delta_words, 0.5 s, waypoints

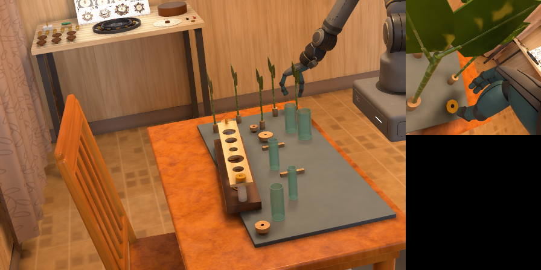R 224 756 1833, -5 100 -7, -85 0 53, 39, tips 13 13 105, 18 64 105, 4 65 105. Base. Camera 845, -5 43 90, 99 11 0

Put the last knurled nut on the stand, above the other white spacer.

R left 1 down 50 near 3 tipaway 1 ccw 4 tipright 1 open 1t500501500i500500500m500501500 B500500500
